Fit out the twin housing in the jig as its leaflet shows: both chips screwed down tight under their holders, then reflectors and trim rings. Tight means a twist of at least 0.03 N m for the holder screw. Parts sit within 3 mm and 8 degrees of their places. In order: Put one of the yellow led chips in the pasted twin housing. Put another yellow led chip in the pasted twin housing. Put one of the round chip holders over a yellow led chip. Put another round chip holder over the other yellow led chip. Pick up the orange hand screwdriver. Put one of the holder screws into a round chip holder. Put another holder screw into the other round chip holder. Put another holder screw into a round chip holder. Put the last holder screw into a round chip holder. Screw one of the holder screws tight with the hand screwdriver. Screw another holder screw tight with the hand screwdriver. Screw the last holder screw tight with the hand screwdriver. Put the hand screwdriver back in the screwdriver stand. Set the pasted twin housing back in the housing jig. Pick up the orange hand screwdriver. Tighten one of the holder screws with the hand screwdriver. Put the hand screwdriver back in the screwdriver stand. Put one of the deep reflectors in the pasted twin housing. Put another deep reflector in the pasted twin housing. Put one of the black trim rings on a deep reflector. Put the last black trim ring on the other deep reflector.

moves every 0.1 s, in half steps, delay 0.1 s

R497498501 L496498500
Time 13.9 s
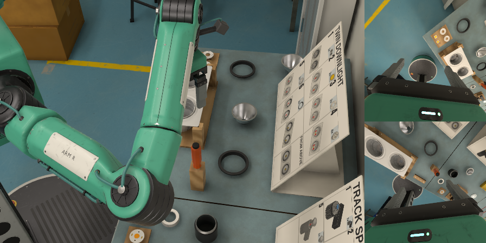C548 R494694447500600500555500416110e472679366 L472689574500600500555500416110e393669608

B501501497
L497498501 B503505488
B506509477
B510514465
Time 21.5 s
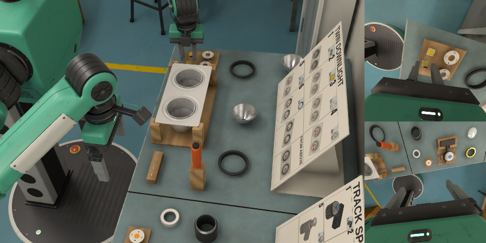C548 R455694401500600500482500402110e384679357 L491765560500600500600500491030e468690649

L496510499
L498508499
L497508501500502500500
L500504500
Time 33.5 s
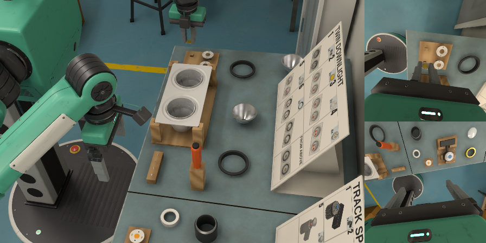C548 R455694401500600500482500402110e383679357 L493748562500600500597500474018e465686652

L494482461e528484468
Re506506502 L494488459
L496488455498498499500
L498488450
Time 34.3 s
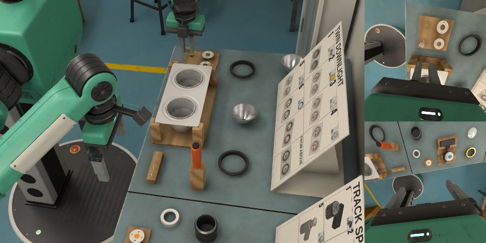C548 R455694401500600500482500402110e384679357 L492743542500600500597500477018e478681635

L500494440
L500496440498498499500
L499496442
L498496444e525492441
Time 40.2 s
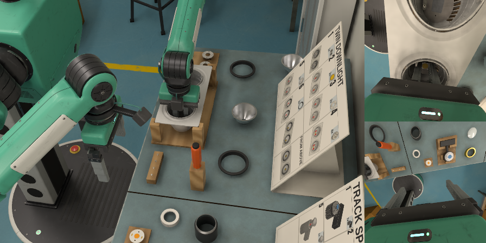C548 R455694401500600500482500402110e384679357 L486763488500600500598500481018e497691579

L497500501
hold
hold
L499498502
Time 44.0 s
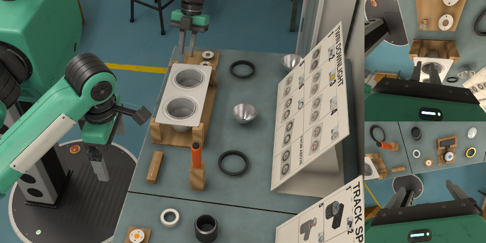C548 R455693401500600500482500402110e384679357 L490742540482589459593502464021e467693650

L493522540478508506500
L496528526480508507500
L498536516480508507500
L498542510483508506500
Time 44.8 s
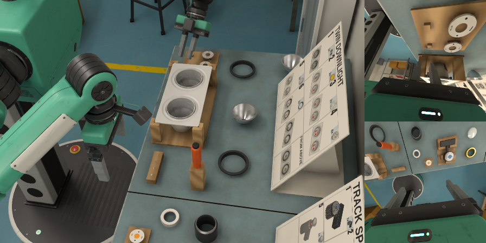C548 R455694401500600500482500402110e384679357 L488757551470574440589500455021e453702660

L499524502
hold
hold
hold
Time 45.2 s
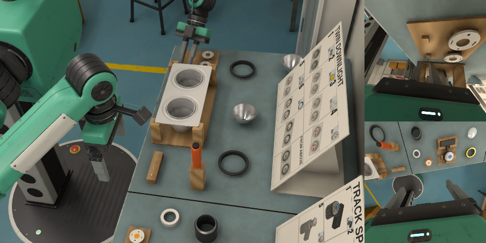C548 R455694401500600500482500402110e384679357 L488763551470574440589500455021e454704660

hold
L497502501500500500507
L497504501
L497508501
L498510499
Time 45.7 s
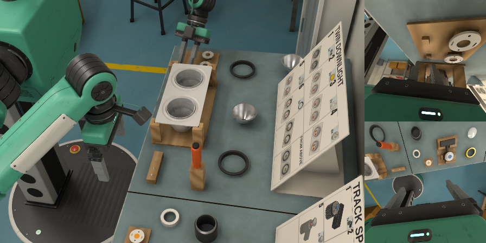C548 R455694401500600500482500402110e384679357 L488763551470574440589500455028e454704660

L498512499
L497510501
L497508501
L499506502
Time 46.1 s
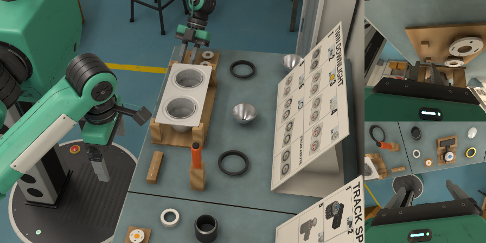C548 R455694401500600500482500402110e384679357 L488766551470574440589500455028e454705660

L500504500
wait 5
L498498499
hold
hold
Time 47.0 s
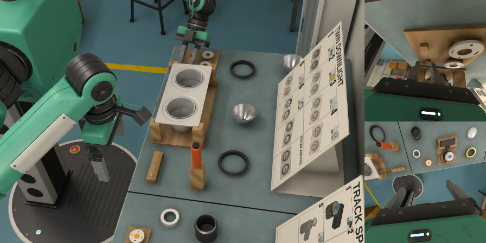C548 R455694401500600500482500402110e384679357 L488767551470574440589500455028e454706660

hold
L497500501
L497502503
hold
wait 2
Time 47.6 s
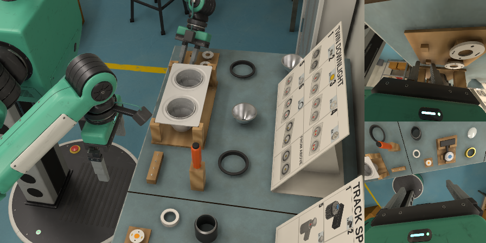C548 R455694401500600500482500402110e384679357 L488767552470574440589500455028e454706660

L498498499501500498497
hold
hold
L499498502500500500497
hold
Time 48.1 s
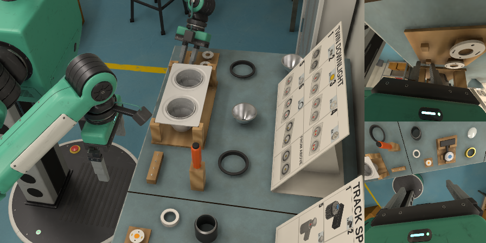C548 R455694401500600500482500402110e384679357 L488767551470575440589499455025e454706660

L499500502500500500497
hold
L498498499500500500497
L498498499
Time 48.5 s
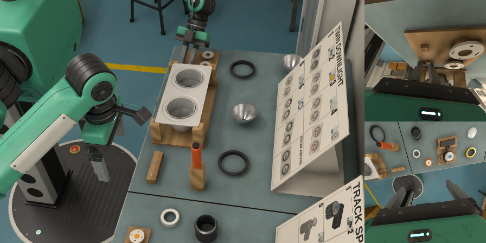C548 R455694401500600500482500402110e384679357 L488767552470575440589500455019e454706660

hold
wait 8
L497496501
L497494501
L497492501
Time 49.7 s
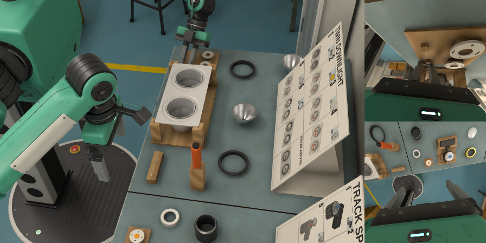C548 R455694401500600500482500402110e384679357 L488767551470575440589500455018e454706660

L500492500
L500490500
L498490499
L497490501
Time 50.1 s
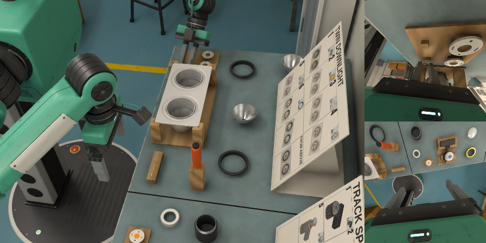C548 R455694401500600500482500402110e384679357 L488765551470575441589500455018e454705660

L499490502500502500500
L499490502506508496500
L497492501514514492500
L498492499516518491500
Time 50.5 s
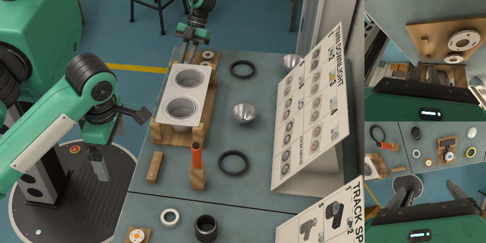C548 R455693401500600500482500402110e384679357 L488763552469577444587499451018e454705659

L500490500517520489500
L499490502518520488500
L499492502518520488500
L499492502516522487500
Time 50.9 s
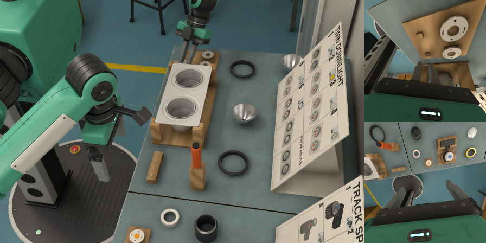C548 R455694401500600500482500402110e384679357 L488762552469585459580500440018e460703656

L499492504517524485500e528484479
L500494506517524483500
L503492508517522483500
L503492510515524482500
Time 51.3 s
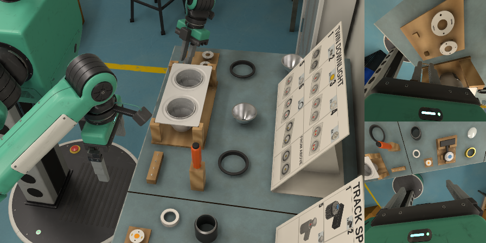C548 R455694401500600500482500402110e384680357 L489761552473593475568500427018e465700651

L502494511516524481500
L504494512515524478500
L506494513515526478500
L505494515512526479500
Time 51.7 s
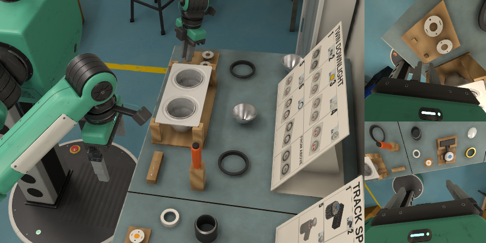C548 R455694401500600500482500402110e384680357 L490760555484598490554500416018e468698648

L505494515511524478500
L505494515511524477500
L505494515511526477500
L505496515510526474500
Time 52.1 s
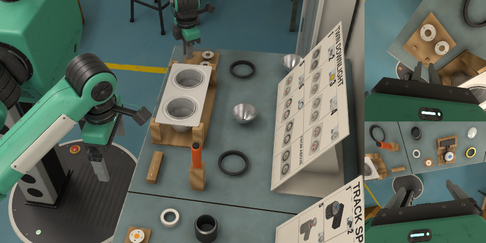C548 R455694401500600500482500402110e384680357 L491759558499600500537500407018e469696648

L505498515508526475500e493490508
Re500496500 L503500514506526474500
L501500513506526474500e489496513
L501502513503524475500
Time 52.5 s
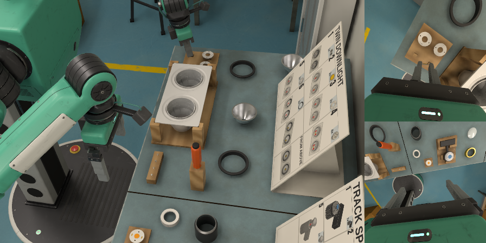C548 R455694401500600500482500402110e383678357 L492759560518598504519500402018e468694649

L506496513501524475500
L505504515501524475500
L505502515501524475500
L505502515499524474500
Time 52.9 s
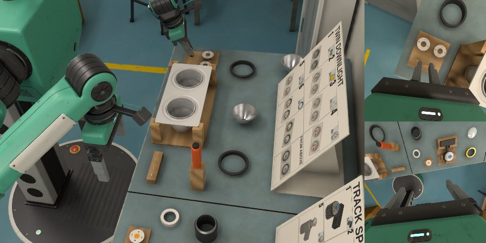C548 R455694401500600500482500402110e383679357 L494759563537593500501500400018e463695654

L503502514499524476500
L503502514498522478500
L504502512496522477500
L503504510494522476500
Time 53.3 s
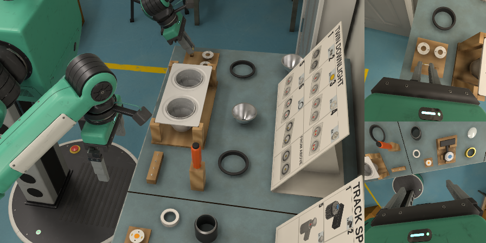C548 R455694401500600500482500402110e383679357 L495760566551585492484501401018e455696660

L503504510494522478500
L501502509495520481500
L502502507495520481500
L500504504492520482500
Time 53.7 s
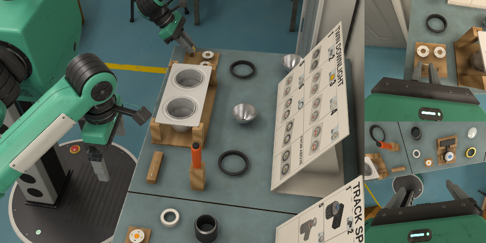C548 R455694401500600500482500402110e383679357 L496760567562576480469501405018e445697666

L500504504493518484500
L499502504496512488500
L497500501497506492500e484508509
L498500499497504497500
